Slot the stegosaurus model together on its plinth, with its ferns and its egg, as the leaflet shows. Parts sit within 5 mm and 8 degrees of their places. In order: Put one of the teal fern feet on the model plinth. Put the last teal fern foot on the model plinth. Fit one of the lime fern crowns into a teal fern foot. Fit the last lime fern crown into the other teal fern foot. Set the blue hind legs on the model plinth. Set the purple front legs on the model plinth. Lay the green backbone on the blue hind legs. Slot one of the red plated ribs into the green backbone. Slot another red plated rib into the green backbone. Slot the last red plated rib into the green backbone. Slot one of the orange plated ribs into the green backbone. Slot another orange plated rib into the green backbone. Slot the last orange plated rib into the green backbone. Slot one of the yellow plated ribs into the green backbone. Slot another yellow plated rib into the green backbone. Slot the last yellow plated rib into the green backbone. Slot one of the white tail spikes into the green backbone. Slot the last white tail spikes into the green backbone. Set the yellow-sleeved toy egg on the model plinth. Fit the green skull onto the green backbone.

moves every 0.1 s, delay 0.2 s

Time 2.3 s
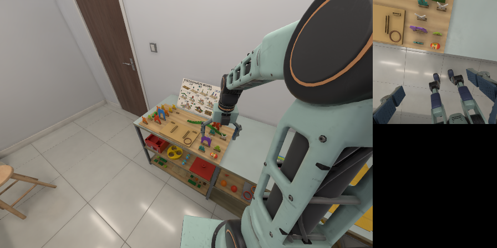C543 R540618351500600499599500488138e536504276

hold
R500499500
Re500504497
Re500509495
Re500513493
Re501515492
Re501516492
Re500515493
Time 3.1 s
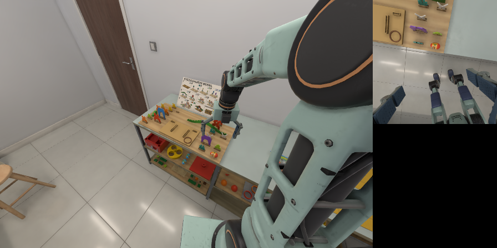C543 R540614351500600499599500488138e536505273

R500500500e500514495
R500501500e500511496
Re500507498
hold
hold
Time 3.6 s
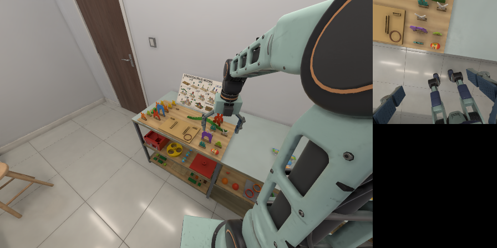C543 R540606351500600499599500488138e536503271

hold
B500501500
B501503499
B503505497
B504508496
B505511495
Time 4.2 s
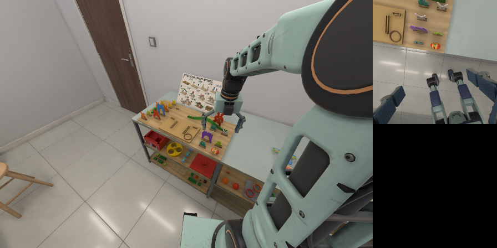C543 R540606351500600499599500488138e535503271

B506514494
B508516492
B509518491
B510521490
B510524489
